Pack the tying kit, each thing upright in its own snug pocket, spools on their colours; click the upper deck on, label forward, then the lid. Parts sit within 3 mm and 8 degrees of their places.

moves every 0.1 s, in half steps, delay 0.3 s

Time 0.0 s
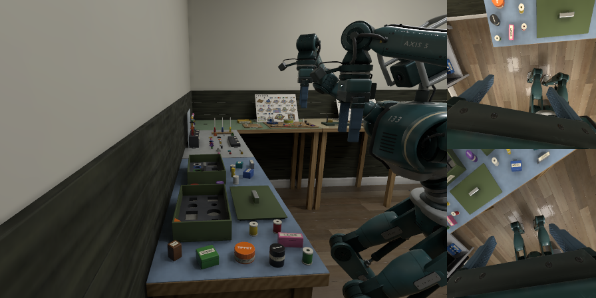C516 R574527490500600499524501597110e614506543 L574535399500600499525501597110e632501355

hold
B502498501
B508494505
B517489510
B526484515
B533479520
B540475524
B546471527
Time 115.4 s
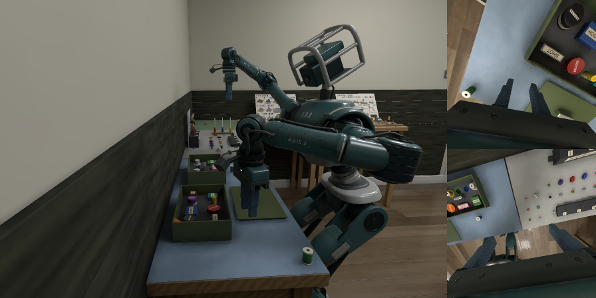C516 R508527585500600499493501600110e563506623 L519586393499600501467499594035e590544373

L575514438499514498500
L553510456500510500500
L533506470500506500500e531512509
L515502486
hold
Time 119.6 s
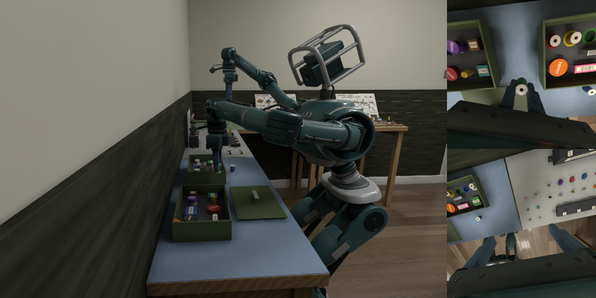C516 R508527585500600499493501600110e563506623 L492580470501600500526500597022e535532410

L442502601501512502500e481498626
L451512584499510503500
L467520553
L482522525501504502500
L491516505
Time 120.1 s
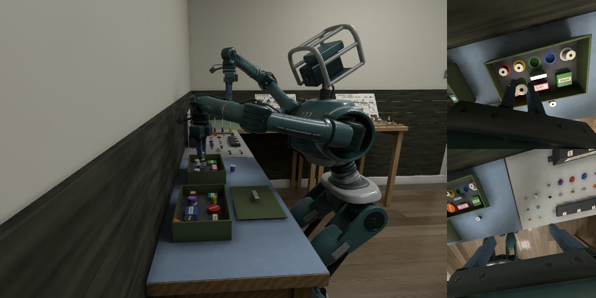C516 R508527585500600499493501600110e563506623 L476578500502600500537499593022e524531444

hold
L499500498
hold
hold
hold
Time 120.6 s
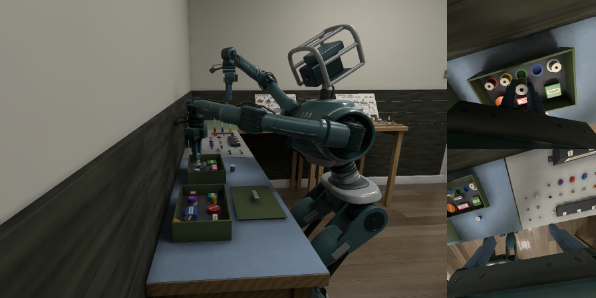C516 R508527585500600499493501600110e562506623 L471582508501600501541499591022e523534455

hold
L499518498
L499538498
L500546500
L500540500
L500530500
L500520500
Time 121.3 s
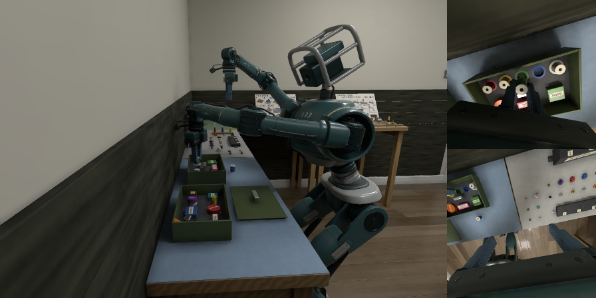C516 R508527585500600499493501600110e563506623 L471587507501600500541499591022e523536454

L500514500
L500510500
L500506500
hold
hold
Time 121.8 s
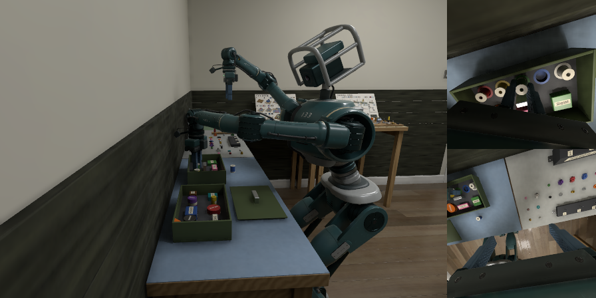C516 R508527585500600499493501600110e563506623 L471594507501600500540499591022e522540453

hold
hold
L500506500
L500514500500500500515
L500512500500500500507
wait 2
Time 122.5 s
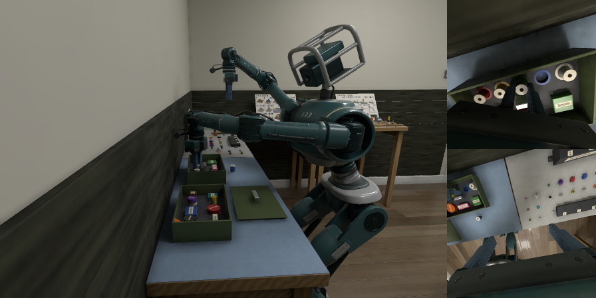C516 R508527585500600499493501600110e563506623 L471595507501600500540499591022e522541453

L500496500
L500470500
L504442502500502500500e504464502
L524426509500510500500e506454491
L549428515500522500507e506456482
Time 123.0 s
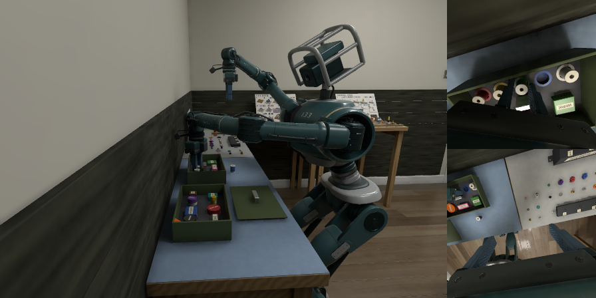C516 R508527585500600499493501600110e563506623 L471595507501600500540499591029e522542453

L568450519500530500500
L578474525500534500500
L581492526500536500500
L583500524499538498500
L583508524499538498500e500498493
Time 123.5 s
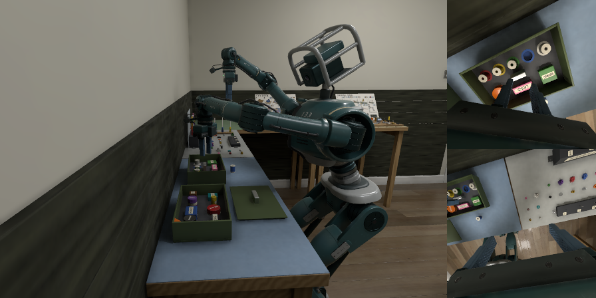C516 R508527585500600499493501600110e562506623 L483579511500600501556499583036e523532450

L581520526499536498500e500500500
L570540523500530500500
L555556518502524499500
L530550510501514497500
L511536503
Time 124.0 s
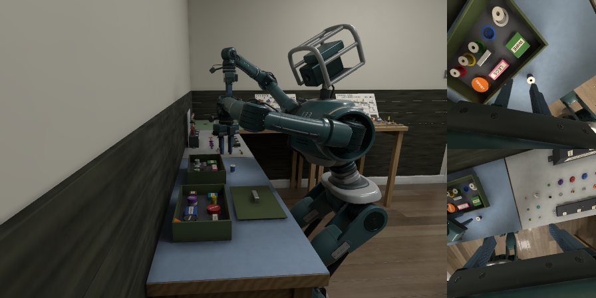C516 R508527585500600499493501600110e563506623 L504581519499600500580500559036e524531447

L500520500
hold
L500500500
hold
hold
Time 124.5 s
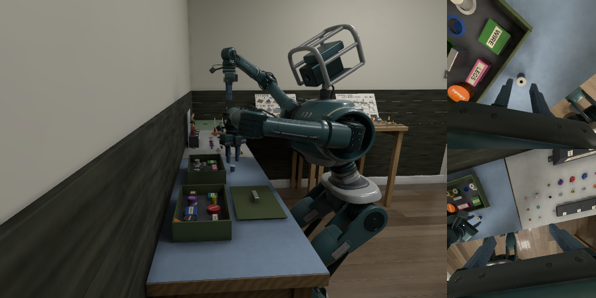C516 R508527585500600499493501600110e563506623 L509591520500600500585500552036e523537447

hold
L500522500
L500542500
L500542500
L500528500
L500514500
hold
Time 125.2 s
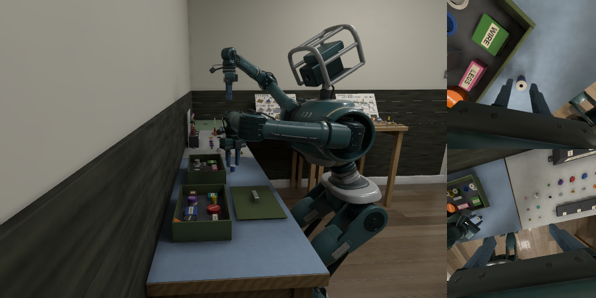C516 R508527585500600499493501600110e563506623 L509597520500600500585500553036e522539447

hold
L500500500500500500476
hold
hold
hold
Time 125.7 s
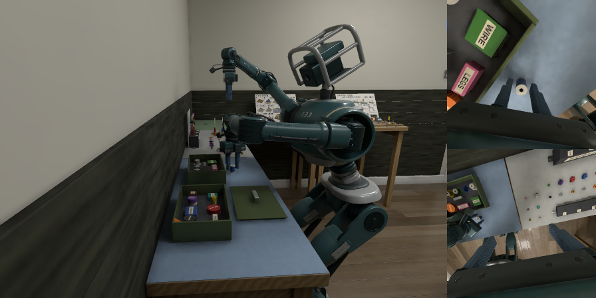C516 R508527585500600499493501600110e563506623 L509600520500600500585500553036e522541447

hold
hold
L500494500
L500470500
L497440499
L487416498500504500500e505454501
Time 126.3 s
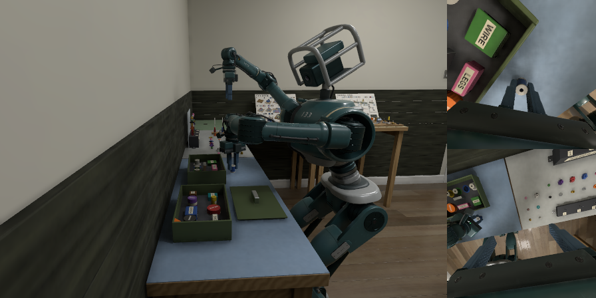C516 R508527585500600499493501600110e563506623 L510599520500600500585500553021e522541447

L473412498500510500500e507452507
L441434499500520500500e505470516
L410466499500528500500e502492527
L393492497500532500500e500506538
L391508498499534503500e500514549
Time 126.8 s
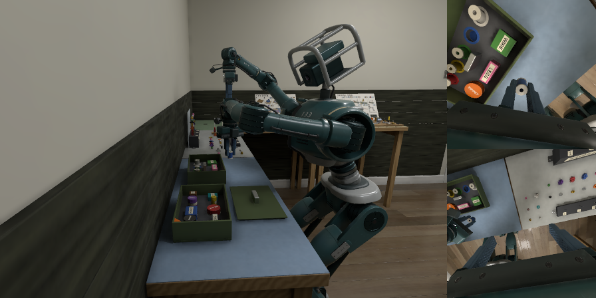C516 R508527585500600499493501600110e563506623 L505581520500600501588499548021e523533448

L397516497499534503500e502514557
L405516497499530503500
L431512498499522503500
L458508500499514503500
L478504499
